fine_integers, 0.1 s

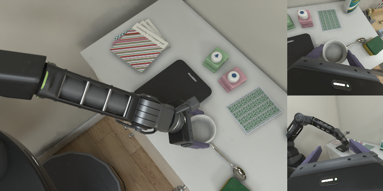R 333 -339 269, 55 84 -7, 84 -54 5, 110. L 632 -185 49, 50 -33 -80, -55 -83 0, 88. Camera 420 -261 795, 18 34 -92, 79 -61 -7
33341,-33927,26890,-16740,-9630,-16068,11000,63245,-18469,4924,26962,-8154,9012,8831

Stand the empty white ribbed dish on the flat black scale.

33313,-33917,26904,-16740,-9647,-16079,11000,63396,-17895,7235,26955,-8153,9015,7700
